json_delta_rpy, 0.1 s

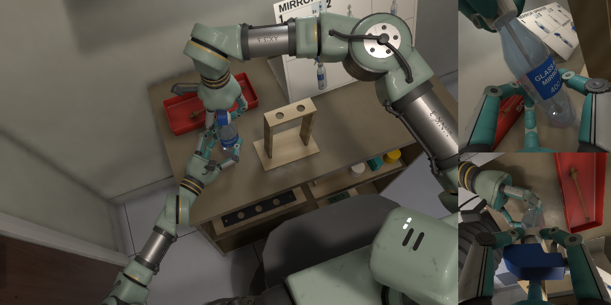R 504 120 196, 0 0 -100, 65 -76 0, 27, tips 0 -27 145, 17 8 145, -15 11 145. L 514 135 87, 68 -74 0, -74 -68 0, 39, tips 0 49 146, 7 -16 139, -8 -16 139. Base. Camera 83 176 883, 42 -5 -90, -32 -94 -10

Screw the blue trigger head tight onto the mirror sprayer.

{"right": {"position": {"x": -0.6, "y": 0.6, "z": 0.0}, "rotation": {"roll": -0.1, "pitch": 0.0, "yaw": -9.4}, "grip": 0.08, "index": {"index_x": -1.2, "index_y": 1.4, "index_z": 0.6}}, "left": {"grip": 0.17}}
